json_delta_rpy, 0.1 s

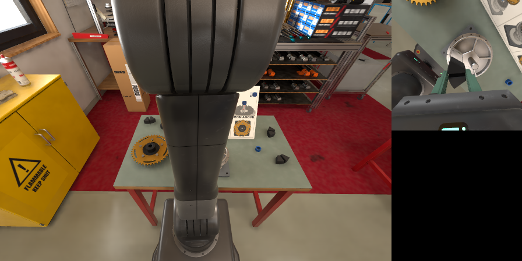R 334 -49 198, 0 0 -100, 81 -59 0, 39. Base. Head 0 45. Camera -89 0 693, 71 0 -71, 0 -100 0

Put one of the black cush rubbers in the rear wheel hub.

{"arm": {"position": {"x": 0.3, "y": -0.1, "z": -11.7}, "grip": 0.27}}
